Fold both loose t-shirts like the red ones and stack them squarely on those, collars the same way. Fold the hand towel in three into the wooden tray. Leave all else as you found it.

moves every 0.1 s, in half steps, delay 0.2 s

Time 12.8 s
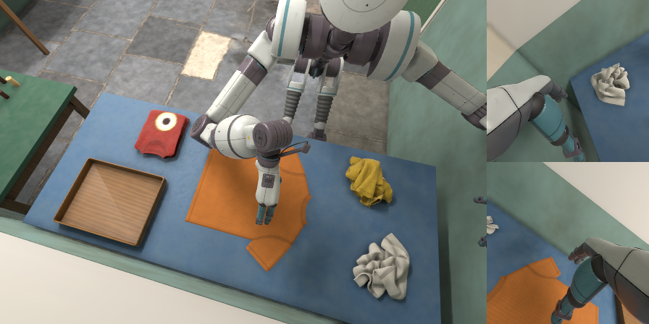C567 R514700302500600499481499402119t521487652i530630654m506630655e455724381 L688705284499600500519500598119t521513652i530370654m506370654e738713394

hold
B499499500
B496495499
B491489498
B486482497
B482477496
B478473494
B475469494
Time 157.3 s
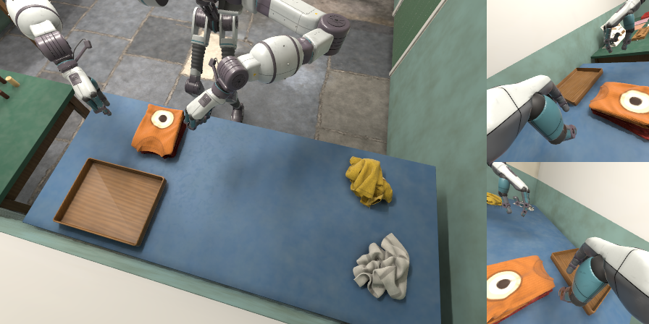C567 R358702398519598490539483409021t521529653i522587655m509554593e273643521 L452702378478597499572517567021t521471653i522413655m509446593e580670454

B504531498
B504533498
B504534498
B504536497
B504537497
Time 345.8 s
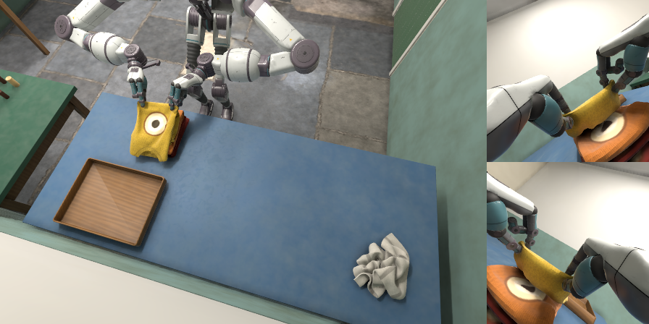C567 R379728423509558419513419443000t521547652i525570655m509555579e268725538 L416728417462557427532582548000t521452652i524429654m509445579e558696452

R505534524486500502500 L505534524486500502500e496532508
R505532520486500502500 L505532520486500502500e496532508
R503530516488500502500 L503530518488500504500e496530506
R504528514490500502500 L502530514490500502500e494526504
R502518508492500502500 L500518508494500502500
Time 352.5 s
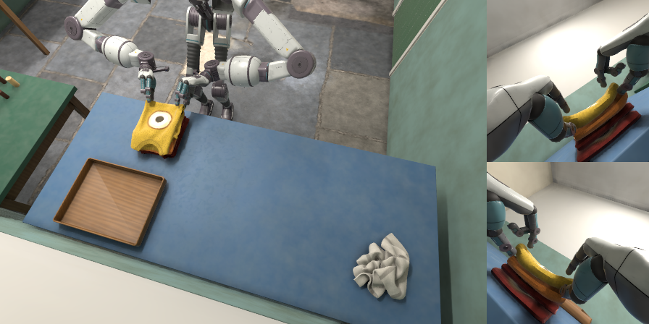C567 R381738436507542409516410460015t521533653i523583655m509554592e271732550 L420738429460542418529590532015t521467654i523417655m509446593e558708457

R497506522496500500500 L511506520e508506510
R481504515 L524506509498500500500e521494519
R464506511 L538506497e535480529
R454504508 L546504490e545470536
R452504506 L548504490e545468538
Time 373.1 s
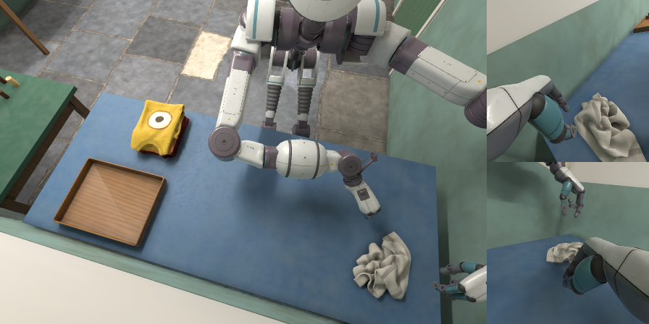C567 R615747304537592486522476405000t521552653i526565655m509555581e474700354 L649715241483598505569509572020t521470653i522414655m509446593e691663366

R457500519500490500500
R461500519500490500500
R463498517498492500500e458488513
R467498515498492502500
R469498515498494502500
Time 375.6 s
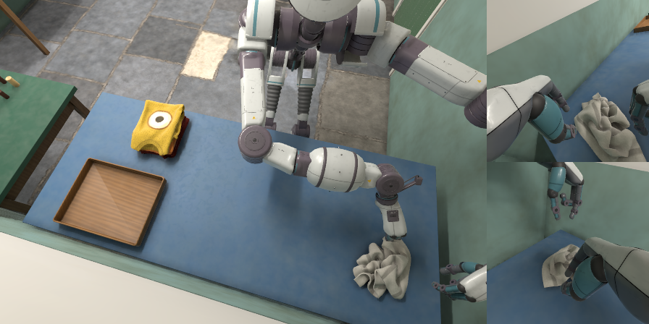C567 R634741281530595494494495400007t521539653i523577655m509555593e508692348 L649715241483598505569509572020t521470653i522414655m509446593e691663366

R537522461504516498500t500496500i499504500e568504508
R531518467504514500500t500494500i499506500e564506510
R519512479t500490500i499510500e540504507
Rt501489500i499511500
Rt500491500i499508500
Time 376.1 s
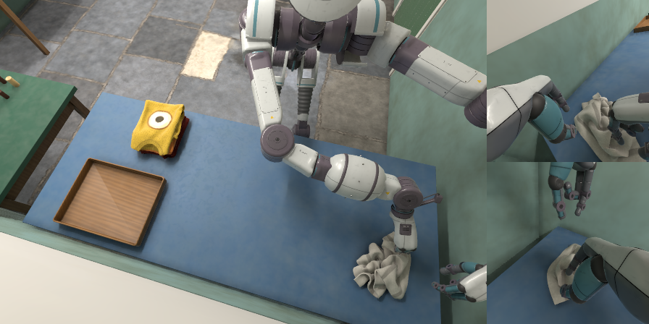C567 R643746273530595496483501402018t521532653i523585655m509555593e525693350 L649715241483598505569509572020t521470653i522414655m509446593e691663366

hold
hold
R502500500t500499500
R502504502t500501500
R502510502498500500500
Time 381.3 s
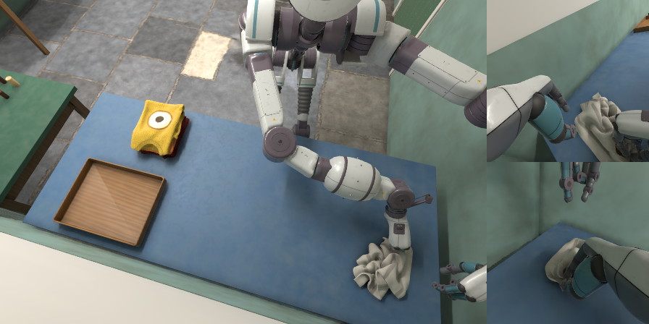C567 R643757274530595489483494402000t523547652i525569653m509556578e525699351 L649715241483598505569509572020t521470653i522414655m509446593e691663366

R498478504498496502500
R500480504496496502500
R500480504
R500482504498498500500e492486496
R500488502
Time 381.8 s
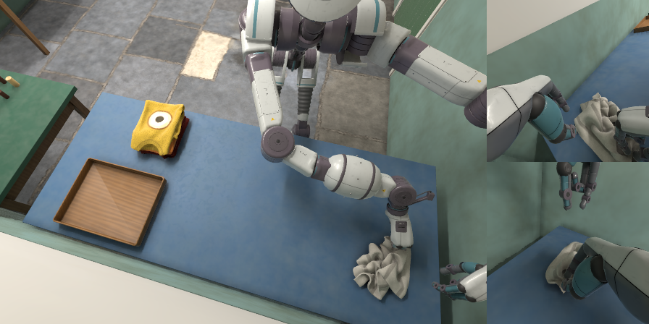C567 R643752275529595488485492401000t523547652i525570653m509556578e523697350 L649715241483598505569509572020t521470653i522414655m509446593e691663366

hold
hold
R500500500
R498500502
R494496512498496500500
R491494522496492500500
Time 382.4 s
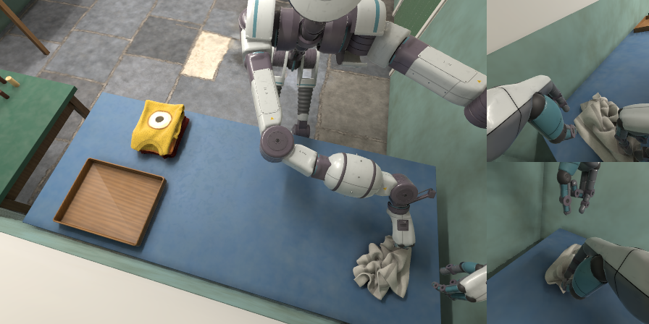C567 R643750276529595488486492401000t523547652i525570653m509556578e522695350 L649715241483598505569509572020t521470653i522414655m509446593e691663366

R487492530496490500500
R487490532496490500500
R485492532494490500500e462494495
R485494532494488500500t501519493
R479494531496488500500
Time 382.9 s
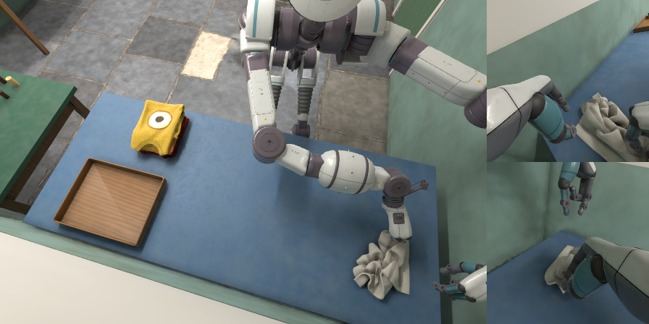C567 R640748282530594486493487401000t523547652i525570653m509556578e514695349 L649715241483598505569509572020t521470653i522414655m509446593e691663366

R477494533498488500500
R473496535498486500500
R473498535496486500500
R469498533496486500500e448494500
R469498533496486500500
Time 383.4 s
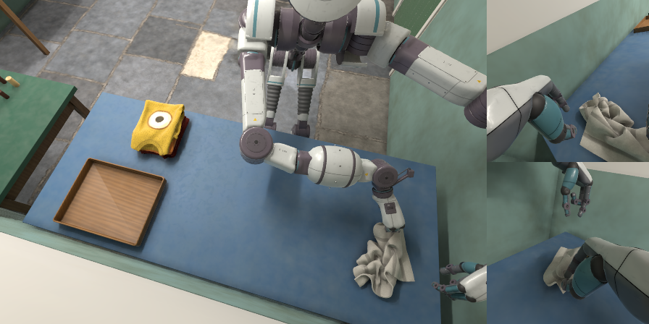C567 R634747291532594485504483402000t523547652i525570653m509556578e502695349 L649715241483598505569509572020t521470653i522414655m509446593e691663366

R467496531496486500500
R465498529498486500500
R463498525498488500500
R463500525498488500500e448494506
R463500523498490500500e450492506
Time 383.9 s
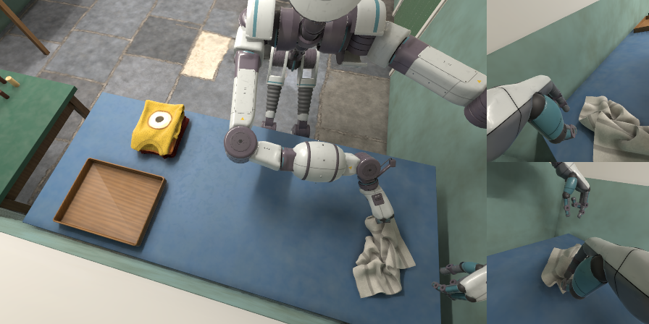C567 R626746299533593485515479403000t524547652i525570653m509556578e488695350 L649715241483598505569509572020t521470653i522414655m509446593e691663366

R461500521498490500500e448494508
R459502519498492500500e448498510
R459500519498492498500e450498512
R461500519500492498500
R461500517500492500500
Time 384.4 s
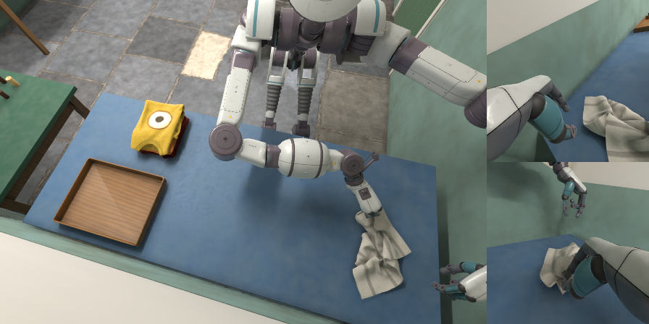C567 R616746304535593486523477406000t524547652i525570653m509556578e475694352 L649715241483598505569509572020t521470653i522414655m509446593e691663366

R461500515498492500500
R463500515498492500500e451496514
R463500515498492500500e460492513
R467500515498492500500e460492513
R470500513500494500500e464494513
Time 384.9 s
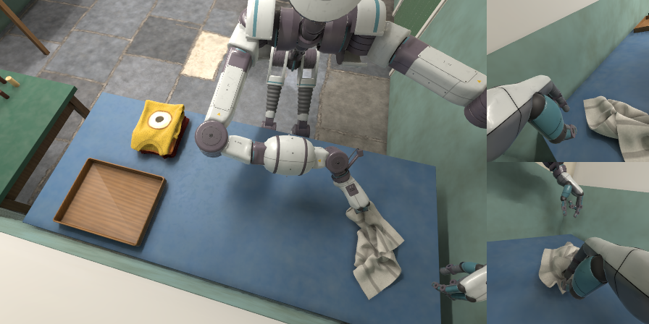C567 R606746308536592487529475408000t524547652i525570653m509556578e464693356 L649715241483598505569509572020t521470653i522414655m509446593e691663366

R474502511500494498500e468496513
R484500507e478496509
R492502504500498500500e492498504
hold
hold
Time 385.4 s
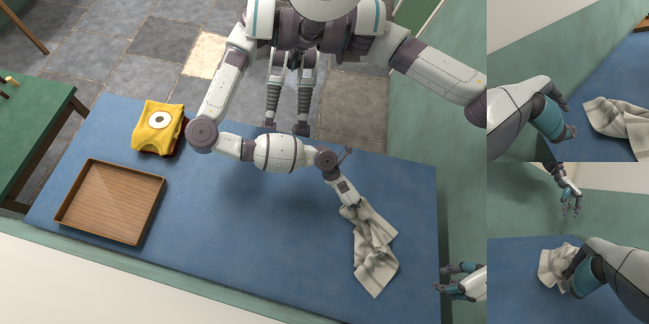C567 R601746311538592487533474409000t524547652i525570653m509556578e457692358 L649715241483598505569509572020t521470653i522414655m509446593e691663366

hold
hold
L495508516500506500500
L493518532500512498500
L493526544500516498500t501501500i500498500
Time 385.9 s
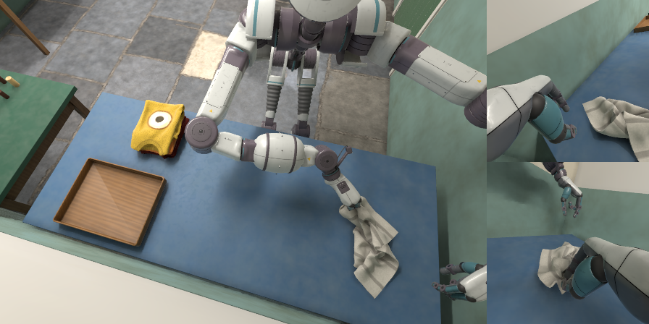C567 R601746311537592487533474409000t524547652i525570653m509556578e457692358 L649715242483598505570509571020t521470653i522414655m509446593e692663367

L490526548500518498500t501500500i500500499
L490528552502520500500t500502500i500498500
L488528554502522500500t500501500i500500499
L488532554502522498500t500502500i500498500e519506523
L488534556502522498500t500501500e519506523
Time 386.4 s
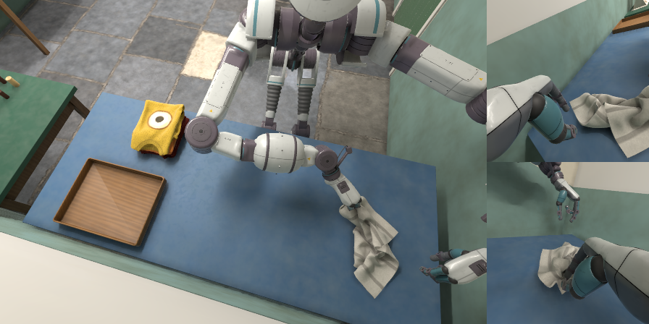C567 R601746311537592487533474409000t524547652i525570653m509556578e457692358 L647722255486599507581508559022t521471653i522413655m509446593e698666373

L488534554502522498500t500501500e515508517
L490538554502522500500t500501500e515516517
L488540548502522500500e511510516
R500500500 L490542546500520498500e512514514
L489544542500520498500e508512510
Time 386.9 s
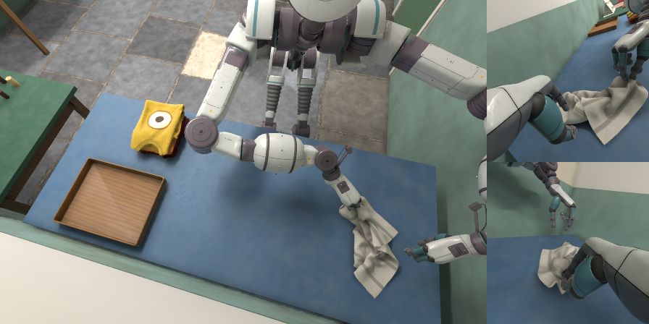C567 R601746311537592487533474409000t524547652i525570653m509556578e457693358 L644732268489599510591506542023t521473653i522412655m509446593e703669378

L489550540500518498500e508518510
L489546534500518498500e504516506
L493546530498516498500e504516504
L493542528498516498500
L493538526500514498500
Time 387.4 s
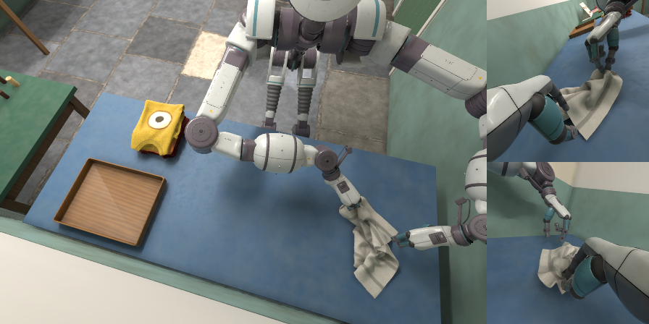C567 R601746311537592487533474409000t524547652i525570653m509556578e457692358 L642743278493599510596504527024t521473653i522412655m509446593e704672380

L495522516500508500500
L498510506
hold
hold
hold
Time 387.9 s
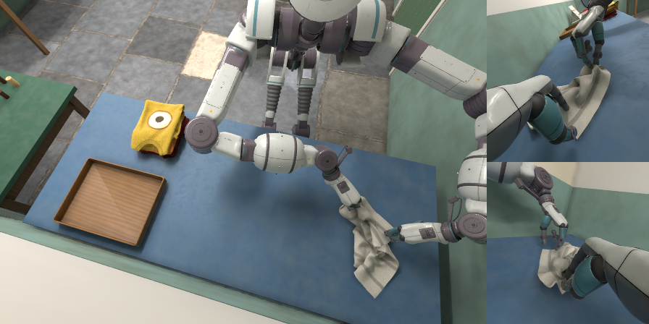C567 R601746311537592487533474409000t524547652i525570653m509556578e457692358 L641749281494599510598504521024t521473653i522412655m509446593e705674381

hold
hold
L498498500
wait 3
L500508500
L498518500
L498524500
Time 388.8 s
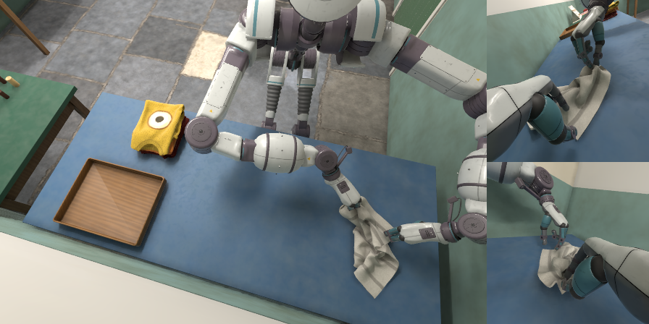C567 R601746311537592487533474409000t524547652i525570653m509556578e457692358 L641748281494599510598504521024t521473653i522412655m509446593e705675381

L496522500
L498522502
L496520502
L498522500
L496520500
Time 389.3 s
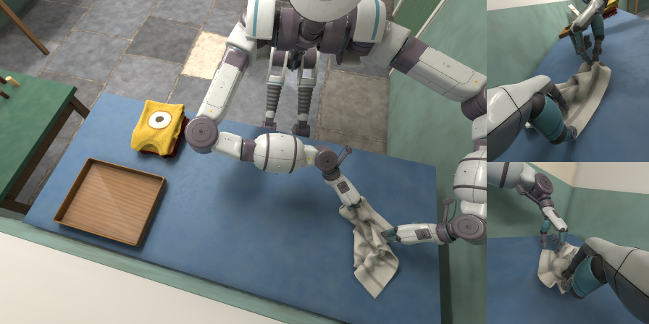C567 R601746311537592487533474409000t524547652i525570653m509556578e457692358 L640754281494599510598504521024t521473653i522412655m509446593e704677380

L498514500e496498494
Li500499500
Li499499500
hold
Li499498500
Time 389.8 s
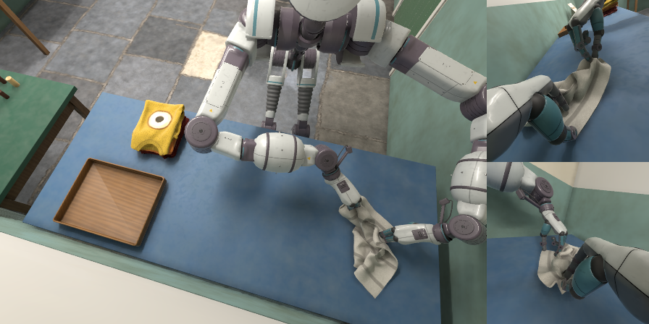C567 R601746311537592487533474409000t524547652i525570653m509556578e457692358 L639756281495599509598503521024t521474653i523412655m509446593e703677379

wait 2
L498512500t500498500i500501500
L496510500t500497500i500502500m500500499
L496510500t500490499i501508499m500500497
L494512500t501482496i502516496m500501496
Lt502474494i504523494m500501496
L494510500t502478494i503519495m500500496
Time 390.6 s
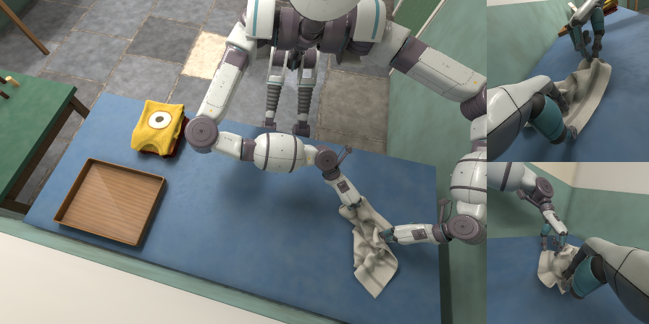C567 R601746311537592487533474409000t524547652i525570653m509556578e457692358 L639756281495599509598503521015t522468653i523418653m509446591e703677379

Lt501486496m500500496
L496502500t500490497i501508498m500500496
L496504500i501509498m500500496
L496504500t500489497m500500496
L496504498t501488497i502512497m500500496
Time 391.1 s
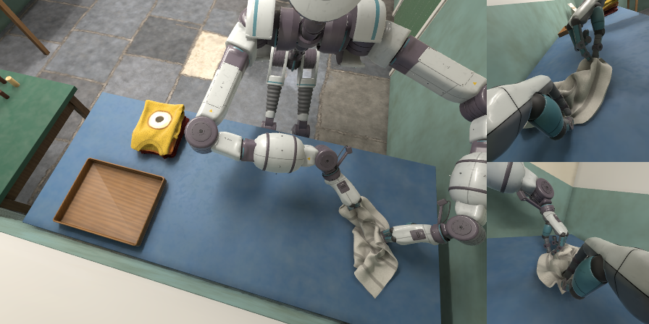C567 R601746311537592487533474409000t524547652i525570653m509556578e457692358 L638757281494599509598504521000t523452649i525431651m509446584e703677379

L496504498m500500497
L494504500t501486496i502513495m500499497
Li502514495
L496506500t501485495m500498498
L496506500t501484494i503516494
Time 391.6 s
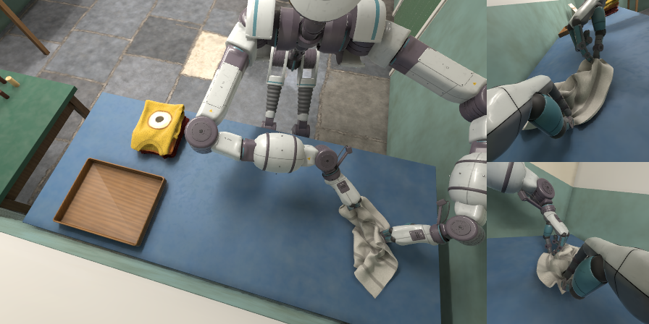C567 R601746311537592487533474409000t524547652i525570653m509556578e457692358 L637756281494599509598504521000t523452651i525431652m509445579e703677379

L496506500t501483494
Li503516494
L498506500t501482494
hold
Li503517493
Lt501481493i503518493
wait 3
L500498502t501480493
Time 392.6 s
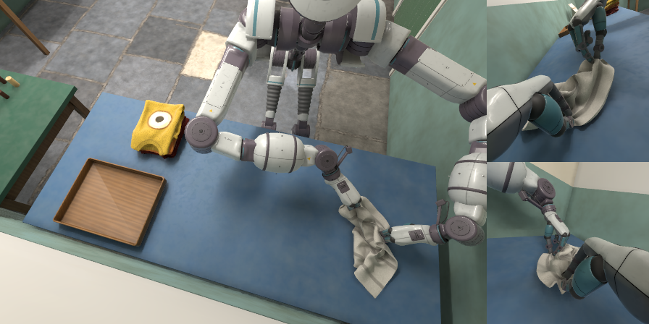C567 R601746311537592487533474409000t524547652i525570653m509556578e457692358 L636756280494599509598504521000t523452652i526432653m509444578e703677378

L500490502502498502500i502518492
L500484502i502519492
L500480502500496504500
L500478502500496504500
L502478502t502480492
L502478500500496502500i504520492
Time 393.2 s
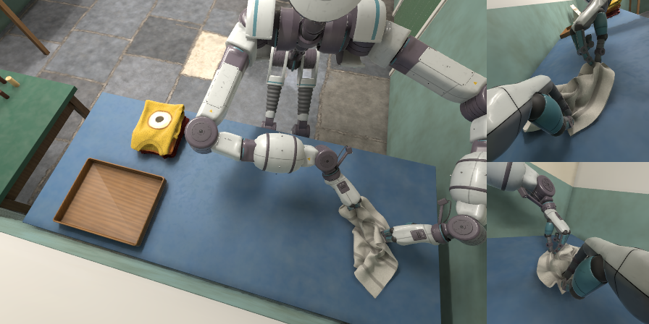C567 R601746311537592487533474409000t524547652i525570653m509556578e457692358 L636753281492599510597505523000t522451652i525431654m509444578e704676380

L500480500502496502500
L500486500
hold
Li501521491
hold
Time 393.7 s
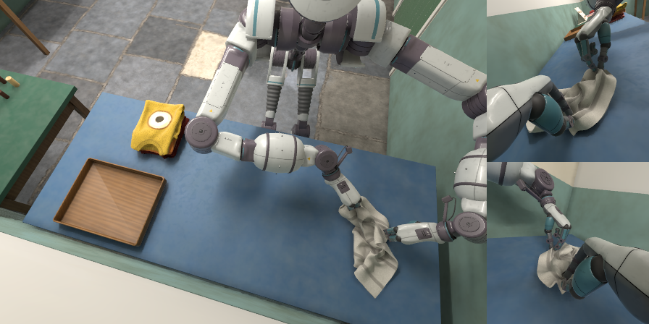C567 R601746311537592487533474409000t524547652i525570653m509556578e457692358 L636748281490599510596507526000t524451652i527431654m509444578e705675381

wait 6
Lt502480492
hold
hold
hold
hold
hold
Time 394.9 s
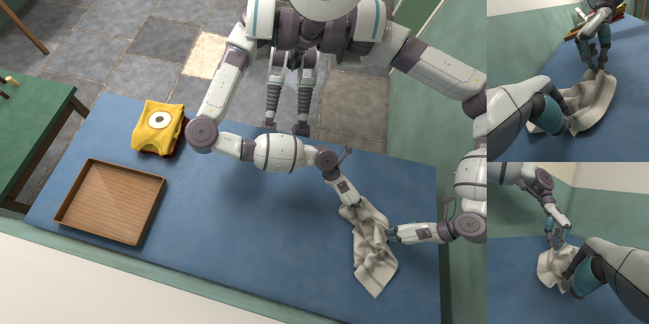C567 R601746311537592487533474409000t524547652i525570653m509556578e457692358 L636748281490599511596507525000t523451652i525431654m509444578e705675381

hold
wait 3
R498482498502502506500 L500484500496498502500
R494466494504506512500 L500468498494496502500e510484510
R494450492506508514500 L500456498494496504500e512480514
R492452492507508516500 L498456500494496504500
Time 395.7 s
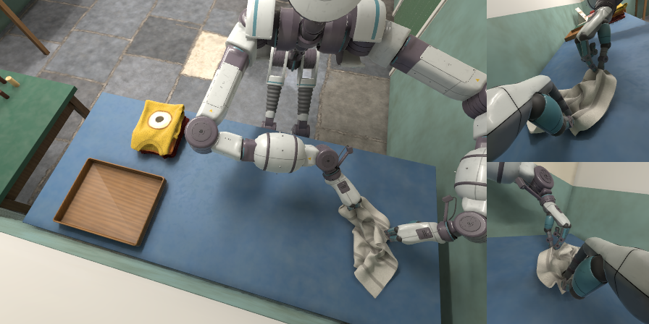C567 R600743310534593488532476408000t524547652i525570653m509556578e459688357 L636745281490599508596508527000t523451652i525431654m509444578e706674382

R490450490507508516500 L498454498494496504500
R490450490507508518500e527432485 L498452498494496502500
R490448490505508518500e526430487 L500450498494496502500
R488446490505508516500e522434491 L498450498494494504500
R484446487e506450498 L498450498494494504500
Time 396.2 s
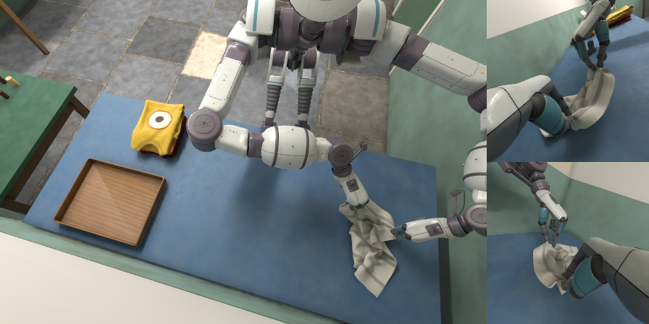C567 R597731308520598491528486405000t524547652i525570653m509556578e464673353 L636733280487599502595512529000t523451652i525431654m509444578e709670386

R483446483500500504500e492462504 L496448496496494504500
R477448481e484466507 L492446494498492502500
R477448481498496500500 L488446492500490502500
R475446479 L488444490500490502500
R473446477498498500500 L486444490500492502500
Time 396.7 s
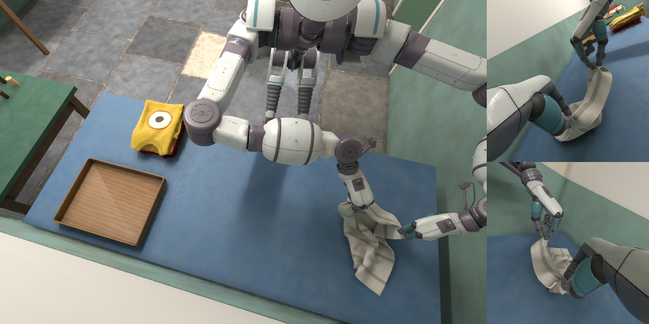C567 R592717304515598492527488405000t524547652i525570653m509556578e462662354 L634720279485599499592515535000t523451652i525431654m509444578e710667388

R473446475498498500500 L484444487500492502500e496476496
R471446475498496500500 L480444487500492500500
R469446473e478470513 L478444487500490500500
R469446475498498500500e478472513 L476444487500490502500
R469444475496498500500e480472513 L478442485498490502500
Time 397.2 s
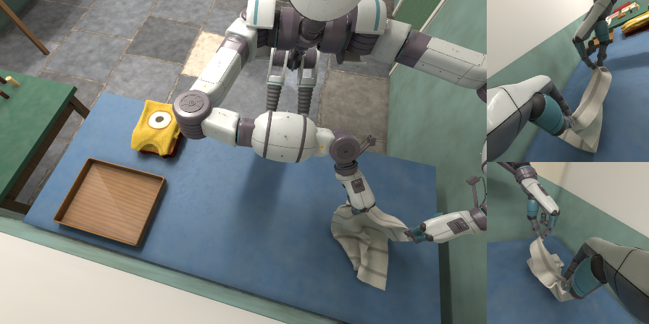C567 R585704298516598491530486406000t524547652i525570653m509556578e456656357 L630706276484599498589515542000t523451652i525431654m509444578e709662387

R469446475e476476513 L480442485498490502500
R469444475498496498500e479476515 L478442487500490502500e496484498
R469446475e480478513 L478444487502492502500e488480490
R467446473498498500500e482478513 L476446485502492502500e485474483
R469442473498498500500 L477440483500492502500
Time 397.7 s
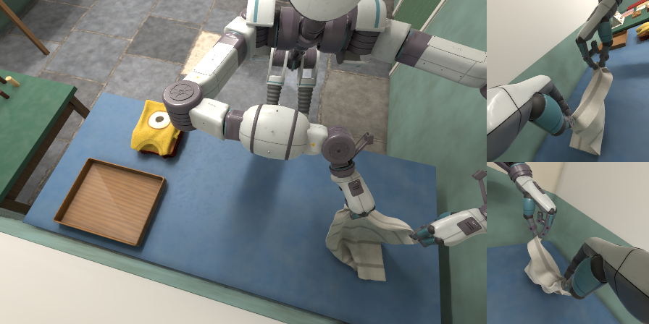C567 R577690292516598489532484407000t524547652i525570653m509556578e450650361 L625691273482598496585517550000t522451652i525431654m509444578e707657384

R469444475498498500500t500519493 L476444485502492504500
R467446475498498498500 L474444487502492504500
R467446475498498498500 L472444485502492502500
R465446475498498500500e486480514 L472444485500492502500e481472481
R465448475498496500500e488478514 L470446485500494502500e481470483
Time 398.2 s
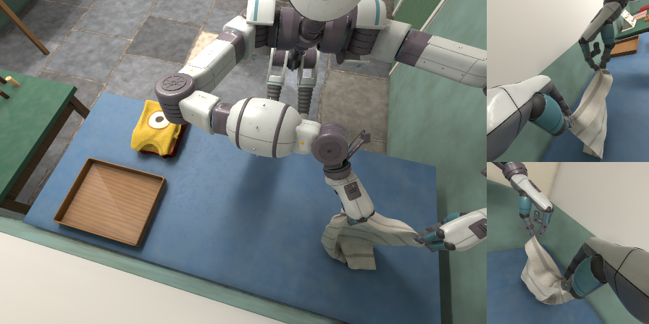C567 R569676285517598488533483407000t524547652i525570653m509556578e446646364 L618677269480598497581518556000t523451652i524431654m509444578e703651380

R465450475e486482514 L472448485500492504500e481472483
R465452475498498498500 L470452485502492504500
R463456475498498500500 L470456485502492502500
R463460473498498500500i504480492 L469458483500494502500
R463462475498498500500 L467458483500494502500
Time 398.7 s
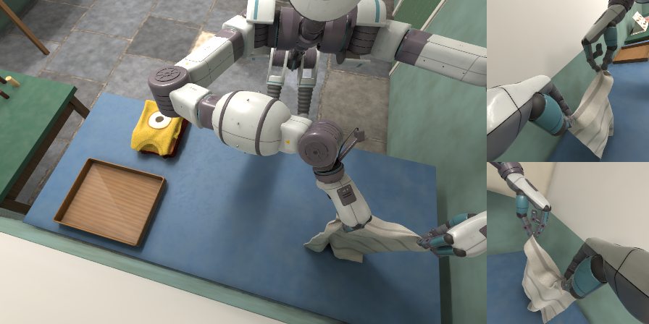C567 R560663279518597487536481408000t524547652i525570653m509556578e443642367 L611664265478597497576519561000t523451652i524431654m509444578e697645376

R461466475498496500500 L467462483500494502500
R461466475498494500500 L465464483498494500500
R459470473t499520493e490494508 L463468483498494500500e474470487
R459472475498496500500e492492508 L460472485498494500500e473470483
R459472477498496500500e490498508 L462472485
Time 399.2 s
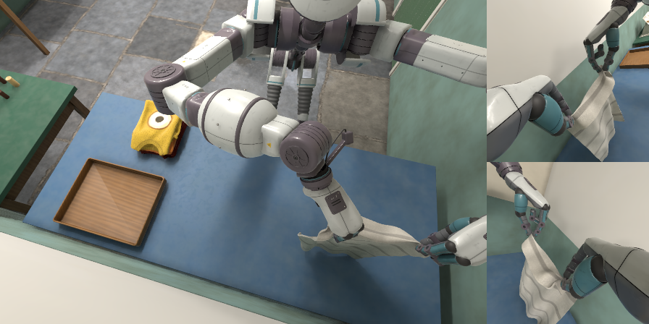C567 R550654272518597486539480410000t525547652i527570654m509556578e441641368 L602654261477597496573520565000t523451652i525431654m509444578e691639371

R461472477498494500500t499520492i502479491e494500504 L463474483498496500500
R463474475e496498504 L463474483498494500500
R463478477500496500500e498498502 L465476483498494500500
R463478479500496500500e498498502 L466476485498496500500
R469478481498496500500 L470478487498496500500
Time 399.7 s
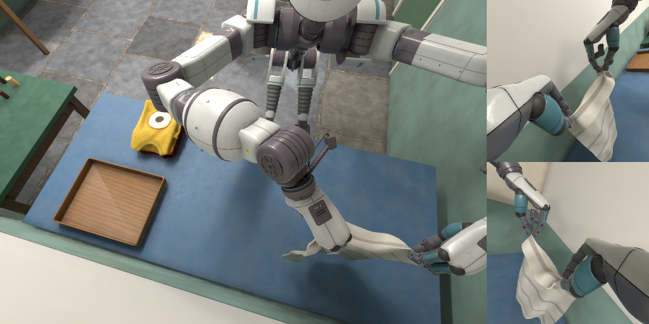C567 R540648266519597486542479412000t526548652i528570654m509556578e440640370 L592648257477597494570521568000t523451652i525431654m509444578e683634366

R480484487 L480486493
hold
hold
hold
hold
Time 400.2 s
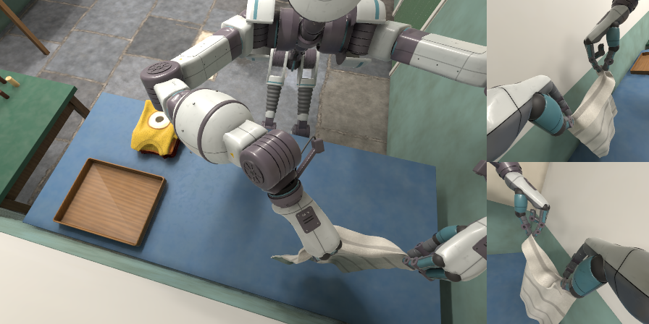C567 R536645263519597486544479413000t526548652i528570654m509556578e439640370 L588645255478597493569521569000t522451652i525431654m509444578e680632365

hold
hold
hold
hold
hold
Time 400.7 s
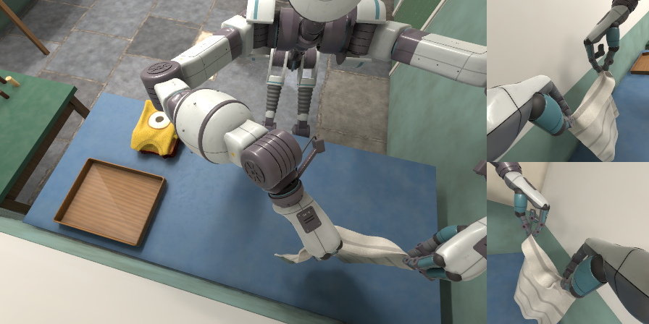C567 R536645263519597486544479413000t526548652i528570654m509556578e439640370 L588645255478597493569521569000t522451652i525431654m509444578e680632365

hold
hold
hold
hold
hold
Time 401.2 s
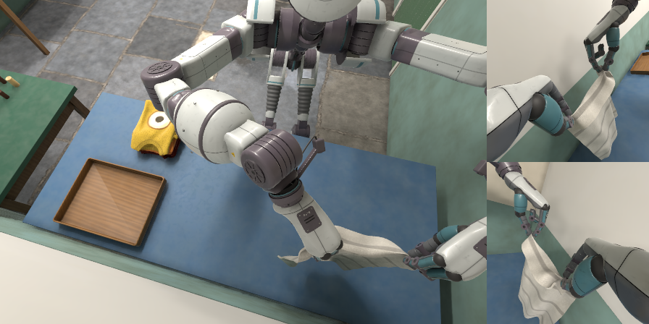C567 R536645263519597486544479413000t526548652i528570654m509556578e439640370 L588645255478597493569521569000t522451652i525431654m509444578e680632365

hold
hold
hold
hold
hold
